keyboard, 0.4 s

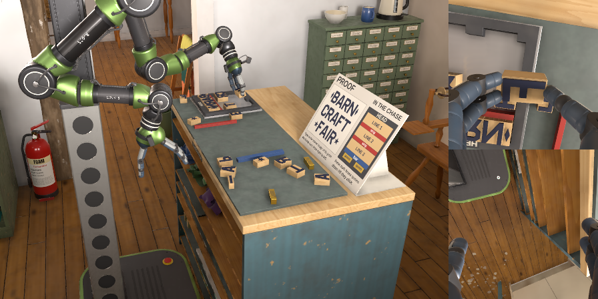R -202 780 1373, 27 96 5, 95 -27 17, 126, tips 0 -75 146, 12 74 147, -12 74 147. L 60 759 1996, 21 97 12, 37 3 -93, 45, tips 0 31 145, 12 -31 147, -12 -31 147. Base. Camera 876, 0 47 89, 100 1 0

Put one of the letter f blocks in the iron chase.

L> a18 f7 w17 k7 q28 j3 x15
